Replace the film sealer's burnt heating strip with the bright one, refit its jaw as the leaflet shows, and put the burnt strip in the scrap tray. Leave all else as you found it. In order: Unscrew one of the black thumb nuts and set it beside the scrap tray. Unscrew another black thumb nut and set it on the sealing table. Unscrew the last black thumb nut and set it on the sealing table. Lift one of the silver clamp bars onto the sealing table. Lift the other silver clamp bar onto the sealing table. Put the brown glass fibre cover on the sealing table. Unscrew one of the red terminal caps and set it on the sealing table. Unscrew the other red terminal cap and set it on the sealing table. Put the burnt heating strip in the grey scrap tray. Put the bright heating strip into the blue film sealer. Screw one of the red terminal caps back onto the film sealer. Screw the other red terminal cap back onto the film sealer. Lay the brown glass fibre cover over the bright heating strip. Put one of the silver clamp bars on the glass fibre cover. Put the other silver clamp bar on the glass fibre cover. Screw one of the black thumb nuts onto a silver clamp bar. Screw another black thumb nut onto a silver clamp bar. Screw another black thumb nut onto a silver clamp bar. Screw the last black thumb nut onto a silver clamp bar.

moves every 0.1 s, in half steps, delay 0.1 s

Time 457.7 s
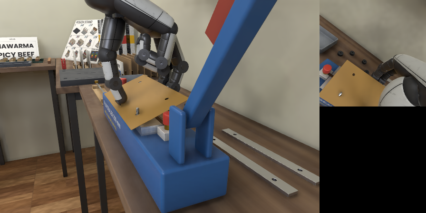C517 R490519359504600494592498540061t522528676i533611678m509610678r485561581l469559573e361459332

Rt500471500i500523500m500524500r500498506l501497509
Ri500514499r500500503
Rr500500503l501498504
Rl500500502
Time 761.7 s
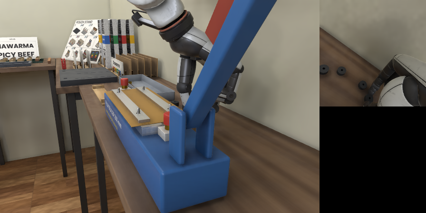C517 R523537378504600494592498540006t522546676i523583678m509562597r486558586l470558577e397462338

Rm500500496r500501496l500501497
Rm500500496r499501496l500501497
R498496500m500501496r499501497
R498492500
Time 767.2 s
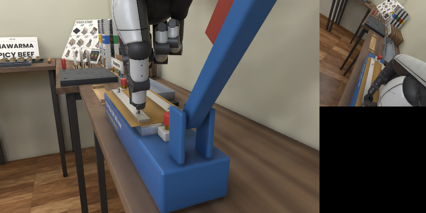C517 R491514337507600504478498597006t522546677i523583678m509564589r485561579l469559573e404464326

R500502498
hold
hold
R498500502
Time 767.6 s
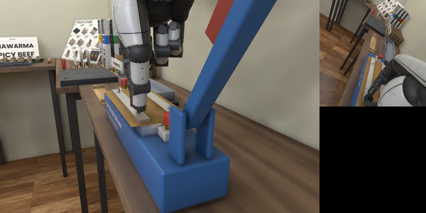C517 R492515337507600504478498597006t522546677i523583678m509564589r485561579l469559573e404464326

R498502502
hold
R498498500
hold
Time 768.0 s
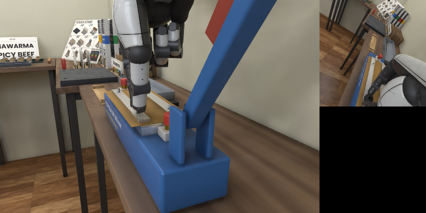C517 R492515337507600504478498597006t522546677i523583678m509564589r485561579l469559573e404464326

hold
hold
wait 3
R498500502
hold
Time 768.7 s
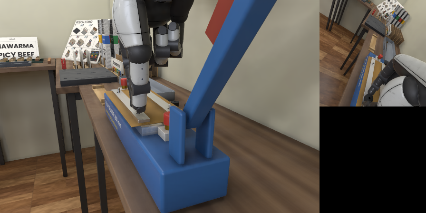C517 R492515337507600504478498597006t522546677i523583678m509564589r485561579l469559573e404464326

hold
R500500500
hold
R500502500
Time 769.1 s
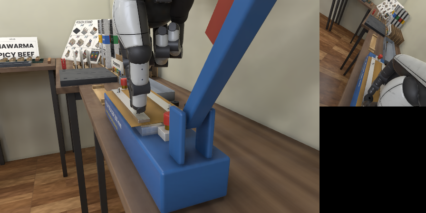C517 R492515337507600504478498597006t522546677i523583678m509564589r485561579l469559573e404464326

hold
hold
R498500500
hold
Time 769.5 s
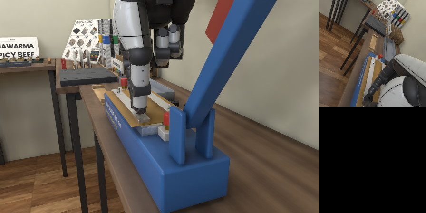C517 R492516337507600504478498597006t522546677i523583678m509564589r485561579l469559573e404464326

R498500498
R498500498
R498502500
hold
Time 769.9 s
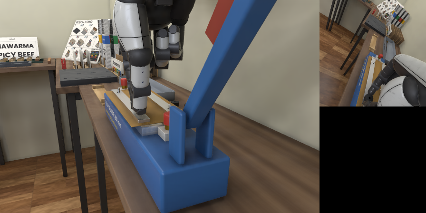C517 R492516337507600504478497597006t522546677i523584678m509564589r485561579l469559573e404464326

hold
hold
hold
hold
R498500498
hold
hold
hold
R498502498
hold
R498498500
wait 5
R498500498500502500500
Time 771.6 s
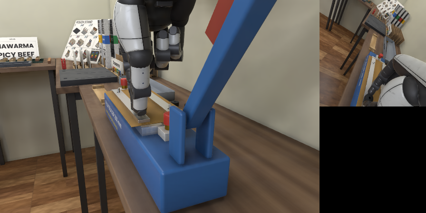C517 R492516337507600504478498597006t522547677i523584678m509564589r485561579l469559573e404464326

R498500498500514500500
R498500498500530500500
R498500500498548498500
R498500500498562498500
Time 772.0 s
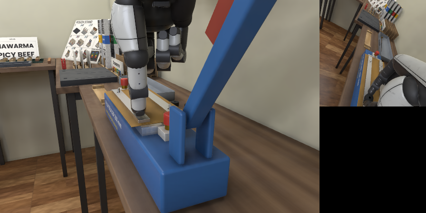C517 R492517337507600503493498600006t522547676i523584678m509564589r485561579l469559573e401463326

R498498498500568498500
R498498498500570498500
R496498499499572496500
R496500499499570496500
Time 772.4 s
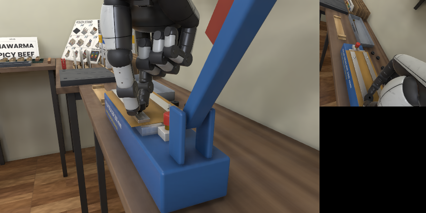C517 R491517338506600499536499593006t522547676i523584678m509564589r485561579l469559573e386459329

R498498500499570496500
R498498500499570496500
R496500499499570496500
R496500499499568496500
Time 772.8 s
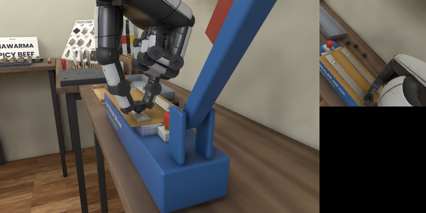C517 R491517339505600495582499557006t522547676i523584678m509564589r485561579l469559573e370458333

R496498499498568498500
R496500499498568498500
R496500501496568497500
R496500501498568500500
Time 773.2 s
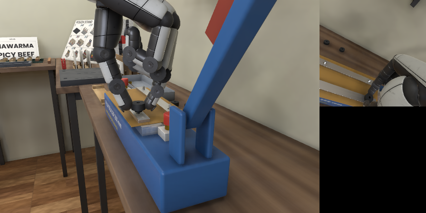C517 R491517340502600493599499510006t522547676i523585678m509564589r485561579l469559573e358459333

R498500502498570500500
R498500502498570500500
R498502502498570500500
R498502500498570502500
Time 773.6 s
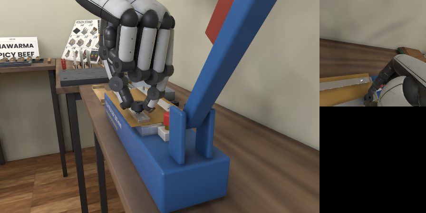C517 R492517340499600493591498459006t522547676i523585678m509564589r485561579l469559573e358459330

R498502502498568502500
R498502502498568502500
R498502502497570504500
R500502502499570504500
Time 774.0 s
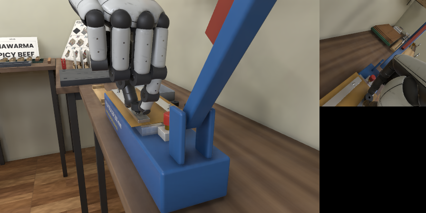C517 R493517340497600494559497419006t523547676i523585678m509564589r485561579l469559573e367458331

R500502502499556504500
R498504500499544504500
R498504500499526504500
hold
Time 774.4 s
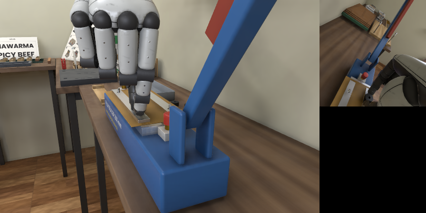C517 R494517340494600496524498403006t523547677i523584678m509564589r485561579l469559573e381458336

R498502502
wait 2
Rt500505499i500494499
Rt500501500i500499500l500500501
Rt500499500i500501500l500500501
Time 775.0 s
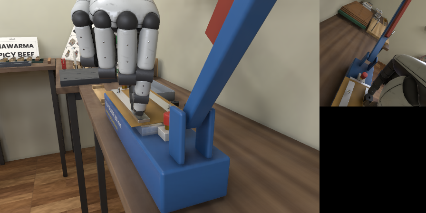C517 R494517340493600496523497403006t522546677i523584679m509564589r485561579l469559573e383458336

Rt500499500i500501500l501500500
Rt500498500i500502500l501500500
Rt500497500i500502500
Rt500493500i499509499m500500503r500499502l500499502
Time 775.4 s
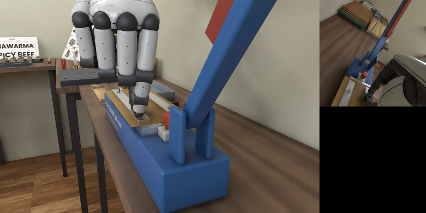C517 R494517340493600496523498403010t522544677i523587679m509564589r485561579l469559573e383458336

Rt499495500i498510499m500498510r501497509l501496505
Ri498506500m500500508r500498506l501498504
Ri499500500m500500503r500499503l502497505
R500498500m500498506r500498505l501499506
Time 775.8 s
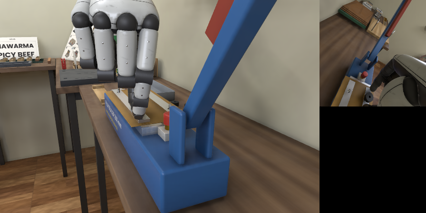C517 R494517340492600496523498403019t522539677i521597678m509563597r486558586l469556577e383458336

R502498502
R504498503500492500500r500499504l500501504
R502498502500474500500i500499500m499501503r500500503
R498498500500450498500r500501502
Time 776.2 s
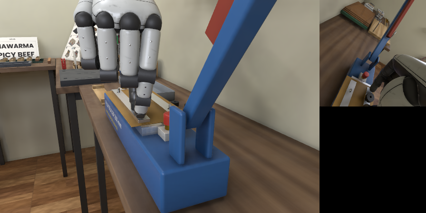C517 R494517341492600495527498404018t521538677i521595678m509560603r486556592l470555584e383458336

R496496497502426498500r500501502
R496496497502412498500m500501502
R498496498500410498500
R498498498501416496500m500501501
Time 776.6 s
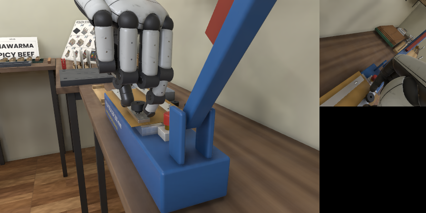C517 R493517341494600493574499433018t521538677i521595678m509561605r486557594l470556584e369458332

R498498498503426496500
R498498500503436496500
R500496500503442496500
R498498498503446496500
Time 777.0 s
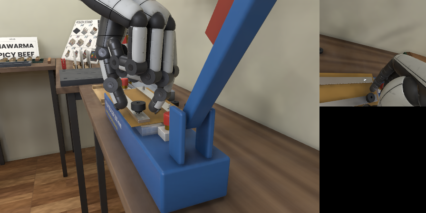C517 R492517342499600491598499481018t521539677i521595678m509562605r486557594l470556584e358459331

R499498496503446496500
R501498496502446498500
R500498498502448498500
R500500498502446498500
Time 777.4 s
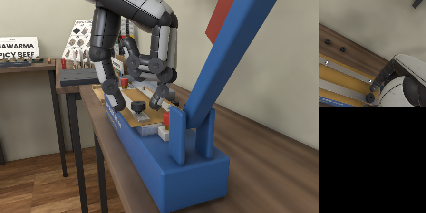C517 R491517341503600492598499521018t521539677i521595678m509562605r486557594l470556584e358459333

R500498498502444500500
R500498498502442500500
R500500498502436500500
R500500498502432500500
